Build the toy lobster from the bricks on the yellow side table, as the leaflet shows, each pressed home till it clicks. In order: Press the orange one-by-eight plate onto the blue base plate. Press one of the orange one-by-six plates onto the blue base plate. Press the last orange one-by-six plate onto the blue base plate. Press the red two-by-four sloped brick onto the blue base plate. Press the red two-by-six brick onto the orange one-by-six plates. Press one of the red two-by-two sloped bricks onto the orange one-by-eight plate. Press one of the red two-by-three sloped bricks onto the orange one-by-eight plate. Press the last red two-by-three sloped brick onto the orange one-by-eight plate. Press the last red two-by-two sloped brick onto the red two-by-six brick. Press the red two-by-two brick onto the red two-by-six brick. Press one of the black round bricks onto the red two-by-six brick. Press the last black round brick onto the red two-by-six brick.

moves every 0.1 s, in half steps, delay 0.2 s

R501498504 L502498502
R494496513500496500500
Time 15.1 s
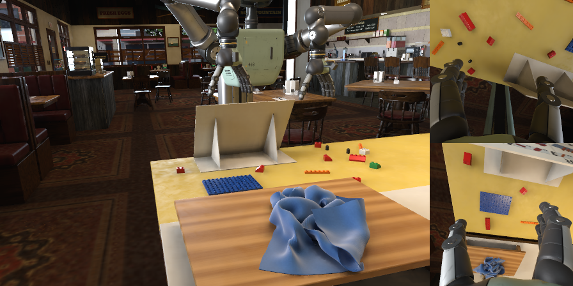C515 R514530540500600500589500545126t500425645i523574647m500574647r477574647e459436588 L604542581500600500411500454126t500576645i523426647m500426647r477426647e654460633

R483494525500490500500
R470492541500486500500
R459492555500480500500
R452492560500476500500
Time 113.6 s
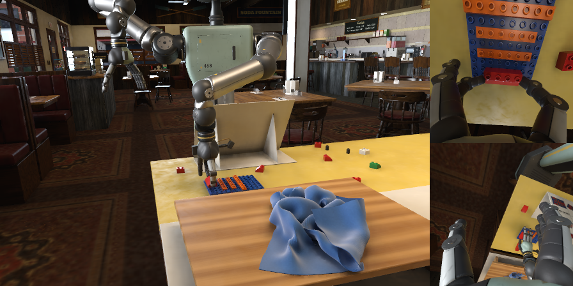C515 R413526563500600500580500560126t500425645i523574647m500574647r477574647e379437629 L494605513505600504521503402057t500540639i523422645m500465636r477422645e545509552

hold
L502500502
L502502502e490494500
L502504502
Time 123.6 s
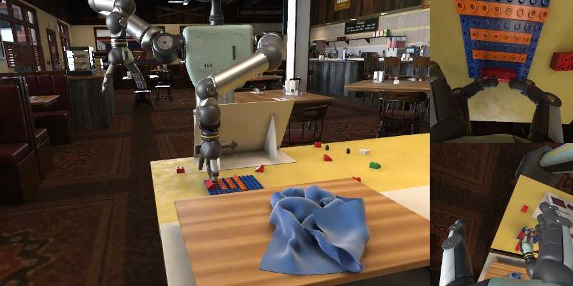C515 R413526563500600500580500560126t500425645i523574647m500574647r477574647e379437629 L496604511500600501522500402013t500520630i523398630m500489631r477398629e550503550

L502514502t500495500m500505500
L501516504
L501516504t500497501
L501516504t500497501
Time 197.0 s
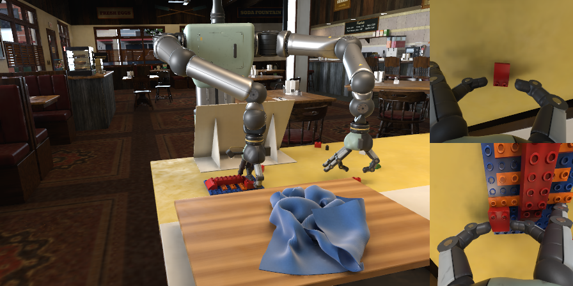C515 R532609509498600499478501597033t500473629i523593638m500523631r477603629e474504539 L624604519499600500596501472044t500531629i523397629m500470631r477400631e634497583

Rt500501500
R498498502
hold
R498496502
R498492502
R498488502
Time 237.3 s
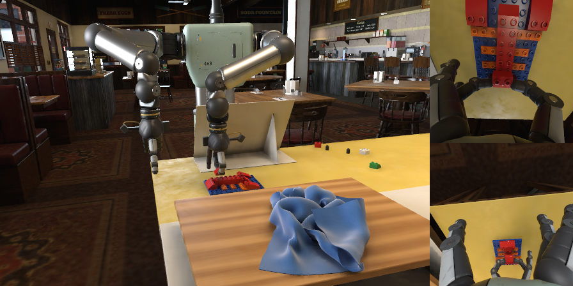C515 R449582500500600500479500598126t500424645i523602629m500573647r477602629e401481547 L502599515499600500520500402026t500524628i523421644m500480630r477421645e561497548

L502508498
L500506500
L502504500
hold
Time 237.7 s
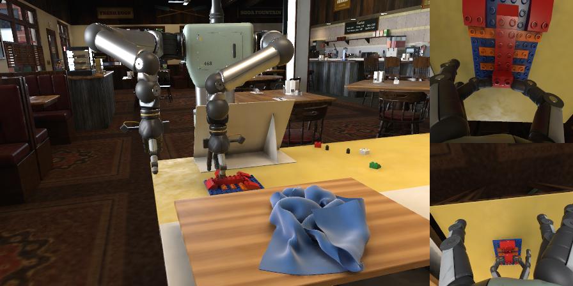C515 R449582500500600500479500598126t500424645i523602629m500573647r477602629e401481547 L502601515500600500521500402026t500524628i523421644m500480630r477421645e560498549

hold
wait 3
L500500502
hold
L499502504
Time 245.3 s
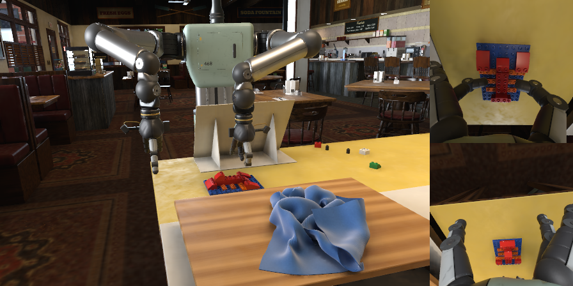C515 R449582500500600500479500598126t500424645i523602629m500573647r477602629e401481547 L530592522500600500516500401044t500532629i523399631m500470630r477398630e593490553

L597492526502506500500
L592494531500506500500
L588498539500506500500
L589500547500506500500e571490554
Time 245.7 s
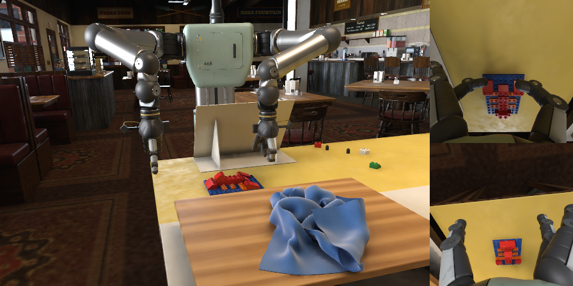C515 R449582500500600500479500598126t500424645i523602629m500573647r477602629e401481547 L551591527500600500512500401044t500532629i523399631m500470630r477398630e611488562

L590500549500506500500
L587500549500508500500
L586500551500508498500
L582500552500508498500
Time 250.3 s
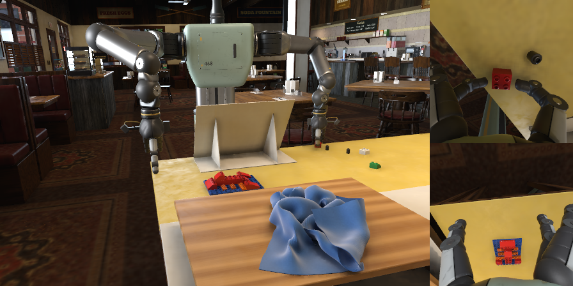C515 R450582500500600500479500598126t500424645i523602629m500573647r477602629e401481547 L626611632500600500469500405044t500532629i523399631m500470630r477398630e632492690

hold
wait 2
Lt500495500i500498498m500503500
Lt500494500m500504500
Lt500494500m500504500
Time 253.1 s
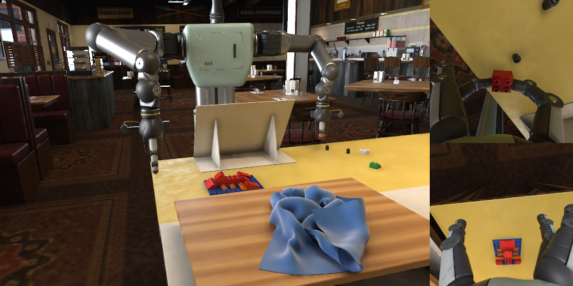C515 R449582500500600500479500598126t500424645i523602629m500573647r477602629e401481547 L629598623500600500470500404026t500523628i523413641m500480630r477415642e636490685

L516484415500490500500
L511486417500490500500r500503501
L499488416500490500500
L480490419500490500500
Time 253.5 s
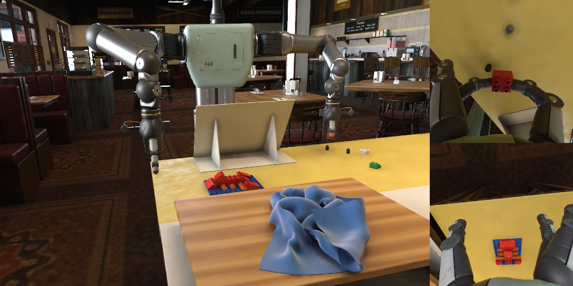C515 R450582500500600500479500598126t500424645i523602629m500573647r477602629e401481547 L633594605500600500478500402026t500523628i523413641m500480630r477418644e645491667

L466492420500492498500r500502501
L455492423500492498500
L453490426500492500500
L455492426498492500500e506494401
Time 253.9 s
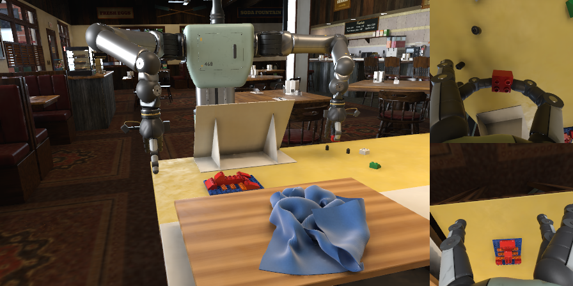C515 R450582500500600500479500598126t500424645i523602629m500573647r477602629e401481547 L629593586500600501485501401026t500523628i523413641m500480630r477421645e651491646

L455494426498492500500
Re507500497 L455494424500492500500e495490397
L452494428500494500500
L445492433498494500500
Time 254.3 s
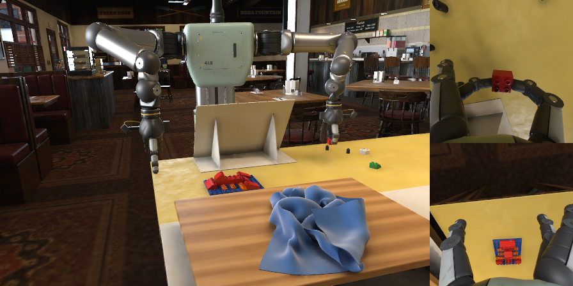C515 R450582500500600500479500598126t500424645i523602629m500573647r477602629e401480547 L618592570500600500492500400026t500523628i523413641m500480630r477422645e651490625

L435496445500492500500
L426496452500492500500
L423498455500494500500
L422498459498494502500e463498416
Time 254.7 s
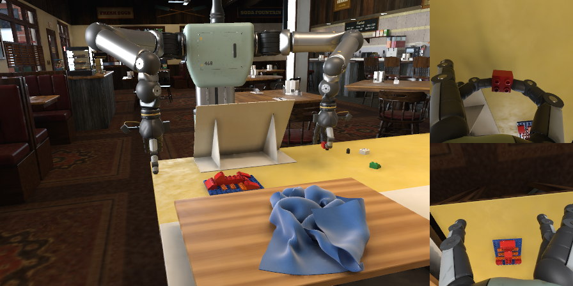C515 R450582500500600500479500598126t500424645i523602629m500573647r477602629e401480547 L606591556500600501497501400026t500523628i523413641m500480630r477422645e646489605

L420498459498494502500
L422500459500494500500
L420500459500494500500
L418498458500494500500
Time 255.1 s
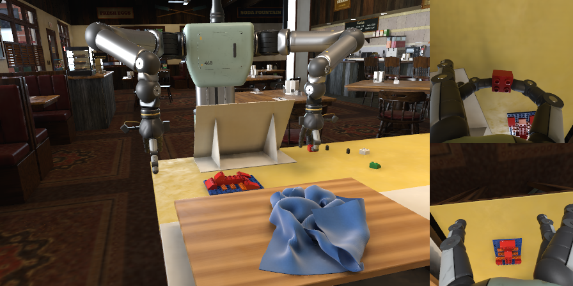C515 R449582500500600500479500598126t500424645i523602629m500573647r477602629e401480547 L589591546500600500502500400026t500523628i523413641m500480630r477422645e638490588

L420496459500492500500
L420496459498492502500e439500434
L420498461498494502500
L420498459500494500500
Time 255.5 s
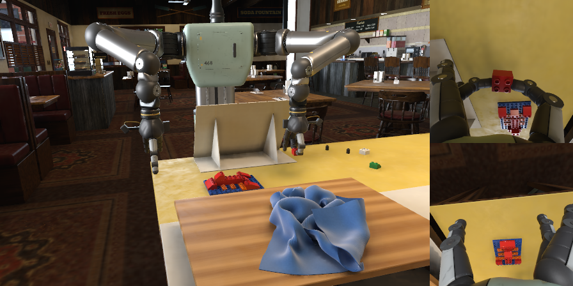C515 R449582500500600500479500598126t500424645i523602629m500573647r477602629e401480547 L571591537500600500507501400026t500523628i523413641m500480630r477422645e625491573

L420498461500494500500e422496439
L419500467500494500500e419486444
L418502470498494500500
L417506476498494500500
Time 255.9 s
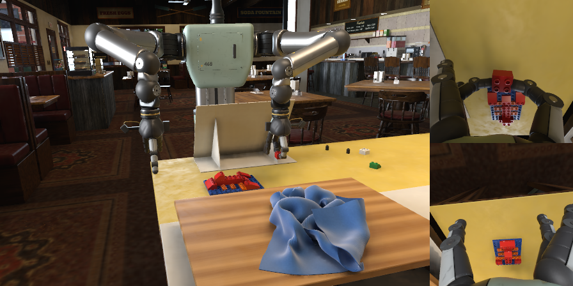C515 R449582500500600500479500598126t500424645i523602629m500573647r477602629e401480547 L554591528500600500512500401026t500523628i523413641m500480630r477422645e609489560

L420508483500494500500
L418504481500494500500
L416504480498494500500
L416508482498496500500e415506478
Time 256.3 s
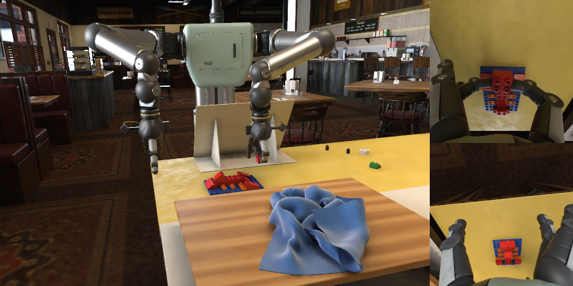C515 R449582500500600500479500598126t500424645i523602629m500573647r477602629e401480547 L535592522500600501517501401025t500523628i523413641m500480630r477422645e592492553

L422510483498496502500e412492480
L434512484498496502500
L451518489
L471524495500498500500
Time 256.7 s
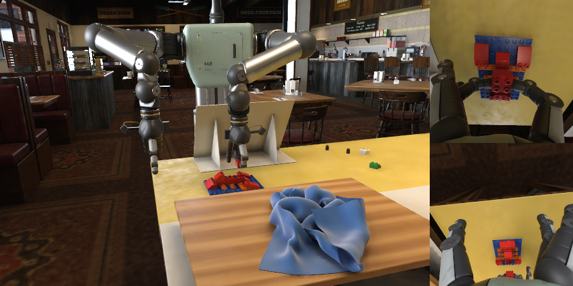C515 R449582500500600500479500598126t500424645i523602629m500573647r477602629e401480547 L517594518500600500520500402025t500523628i523413641m500480630r477422645e574492549

L486514497
L496506501
hold
hold
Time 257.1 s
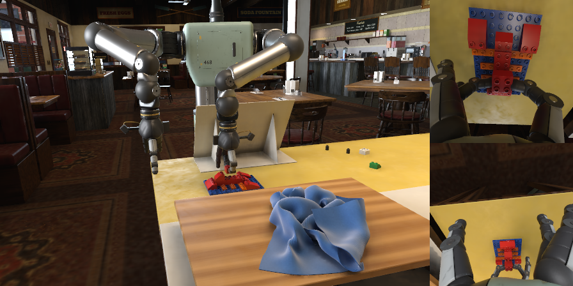C515 R449583500500600500479500598126t500424645i523602629m500573647r477602629e401480547 L511599516501600500522500402025t500523628i523413641m500480630r477422645e568495548

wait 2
L504498503
hold
L504498503
hold
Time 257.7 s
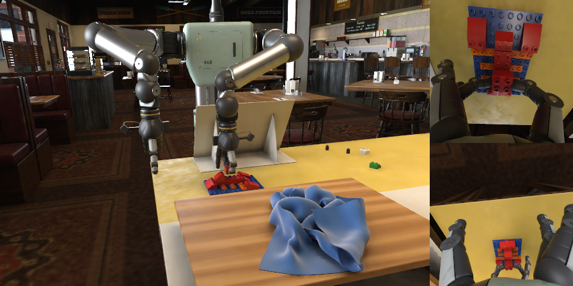C515 R449582500500600500479500598126t500424645i523602629m500573647r477602629e401480547 L511599516500600500521500402025t500523628i523413641m500480630r477422645e569495548

hold
L500500502
L499504504
L497510504
L496512501
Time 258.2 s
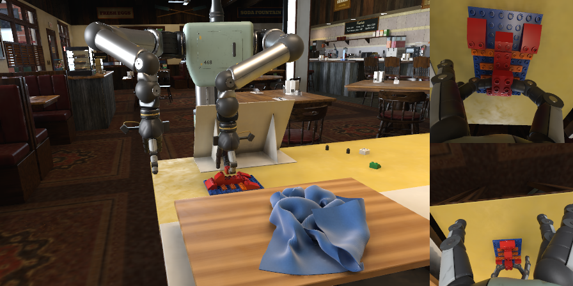C515 R449582500500600500479500598126t500424645i523602629m500573647r477602629e401480547 L511599516500600500521500402025t500523628i523413641m500480630r477422645e569495549

L496508501502502500500
L498504502
L502500502500500500500
hold
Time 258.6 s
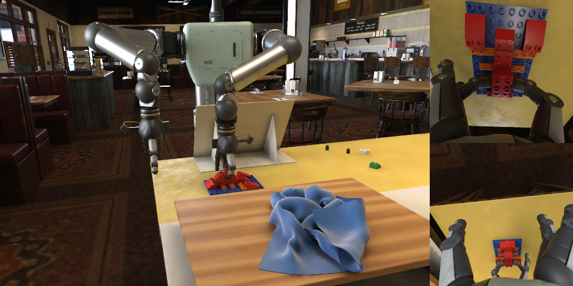C515 R449582500500600500479500598126t500424645i523602629m500573647r477602629e401480547 L510601516500600501521501402025t500523628i523413641m500480630r477422645e567497549

L502498502
hold
hold
hold
hold
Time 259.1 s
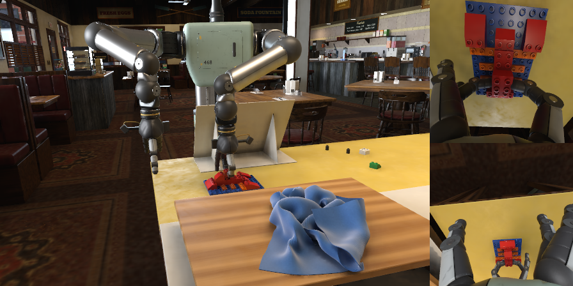C515 R449582500500600500479500598126t500424645i523602629m500573647r477602629e401480547 L510601516501600501521501402025t500523628i523413641m500480630r477422645e567497549

L500500502
hold
L499502504
hold
L502500502
hold
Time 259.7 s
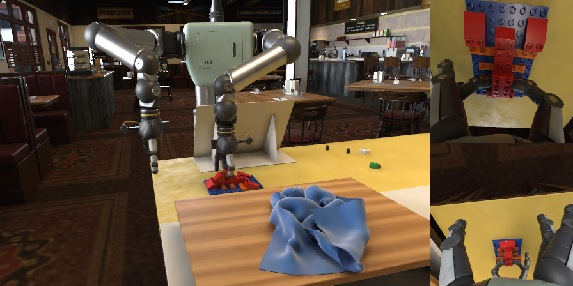C515 R449582500500600500479500598126t500424645i523602629m500573647r477602629e401480547 L509602516501600501521501402025t500523628i523413641m500480630r477422645e566497549

L502500502
L502502502
hold
L502500502
L502500502t500492497
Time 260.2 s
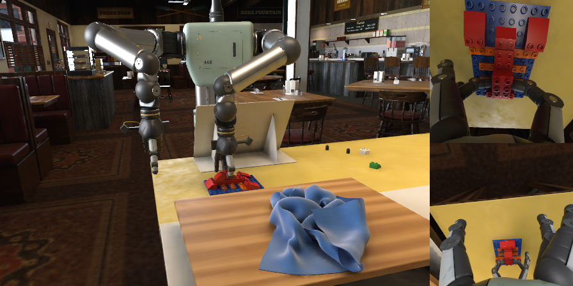C515 R449582500500600500479500598126t500424645i523602629m500573647r477602629e401480547 L510603516501600501521501402025t500523628i523413641m500480630r477422645e566497549

hold
L502502502
hold
L502502502
L502498502
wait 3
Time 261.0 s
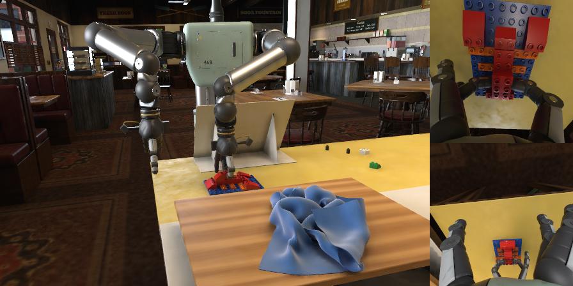C515 R449582500500600500479500598126t500424645i523602629m500573647r477602629e401480547 L509603516501600501521501402026t500523628i523413641m500480629r477422645e566498549

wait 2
L502502502
L502508502
L502512502
L502514502
L502514502
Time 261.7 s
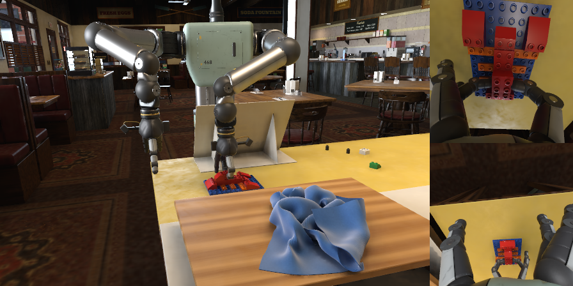C515 R449582500500600500479500598126t500424645i523602629m500573647r477602629e401480547 L509603516500600500521500402026t500523628i523413641m500480629r477422645e566498549

L502514502
L502514502
L501516504
hold
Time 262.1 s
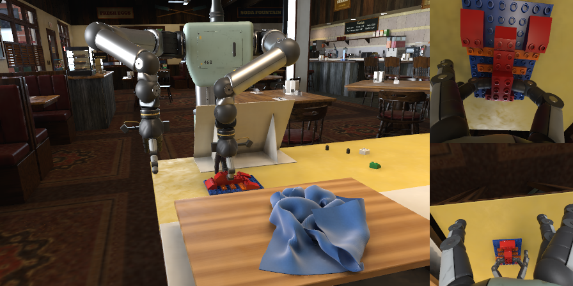C515 R449582500500600500479500598126t500424645i523602629m500573647r477602629e401480547 L509604516500600500521500402026t500523627i523413641m500479628r477422645e566499549

L502516502
L502518502
hold
hold
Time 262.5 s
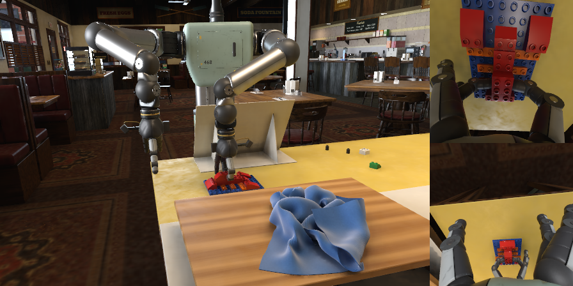C515 R449582500500600500479500598126t500424645i523602629m500573647r477602629e401480547 L509605516500600500521500402026t500524627i523413641m500480627r477422645e565499549

L502518502
hold
L502518502
hold
L502518502
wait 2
L502512502t500495499m500508500
L502506502t500499500m500501500
L504506503t500501500
L504504503m500499500
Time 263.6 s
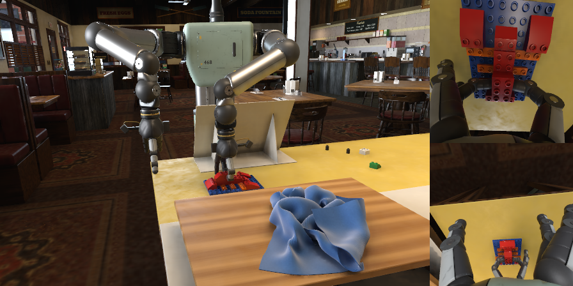C515 R449582500500600500479500598126t500424645i523602629m500573647r477602629e401480547 L509605516500600501521501402026t500524627i523413641m500480626r477422645e565499549

Lt500502500
L502496502m500499500
L502492502t500506500i500499499m500496500r500498499
L502484502t500508502i500492494m500492503r500487493
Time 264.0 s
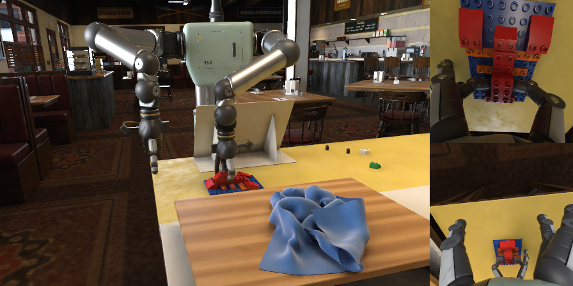C515 R449582500500600500479500598126t500424645i523602629m500573647r477602629e401480547 L510605516501600501521501402030t500526627i523413641m500478626r477422645e566499549

L502470502t500506501i500489492r500484491
L502458502t500503501m500495503r500484490
L502446502i500491493m500498502r500487491
L502446502r500490492
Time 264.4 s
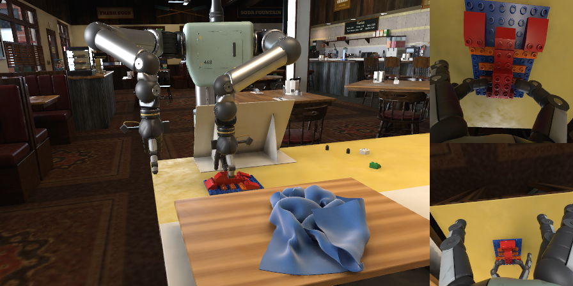C515 R449582500500600500479500598126t500424645i523602629m500573647r477602629e401480547 L510599516500600500521500402043t500532628i523404635m500471629r477408638e567496548

L502466500i500496496
L502488500r500497497
Li500498498r500496496
Li500498498r500496496
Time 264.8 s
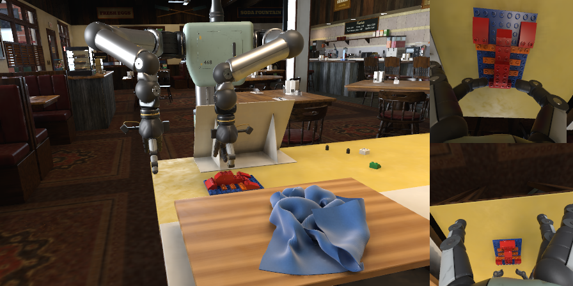C515 R449582500500600500479500598126t500424645i523602629m500573647r477602629e401480547 L510592516501600501521500402044t500532629i523400632m500470630r477401632e568492548

L501498504t500500501i500496496m500500501
L501498504t500505506m500495506
Lt500516514m500481514
Lt500533517m500466516
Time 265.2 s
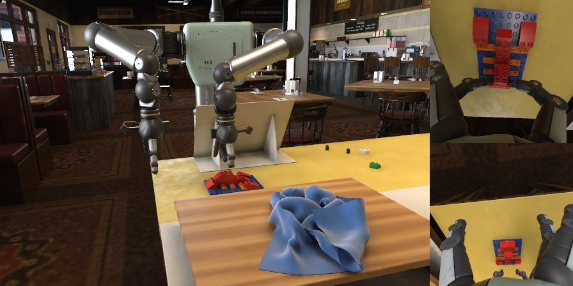C515 R449582500500600500479500598126t500424645i523602629m500573647r477602629e401480547 L510592516501600501521501402046t500533630i523401632m500469632r477401632e568492548

Lt500534512m500463510
Lt500530504
Lm500487500
Lm500496500
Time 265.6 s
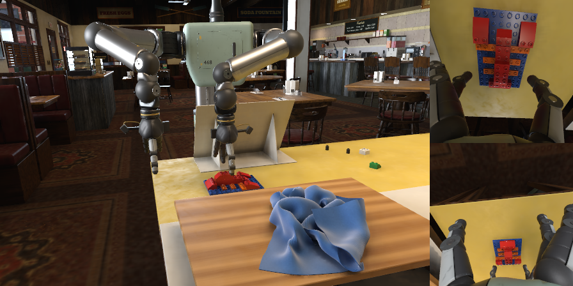C515 R449582500500600500479500598126t500424645i523602629m500573647r477602629e401480547 L510592516501600501521501402119t500567647i523401633m500430647r477401632e568492548

Lt500503499i500496496m500499500
L506498503t500499500m500502500r500496497
L523498506t500495500m500505500
L547496511t500492500m500508500
L574492518t500490500i500496496m500510500
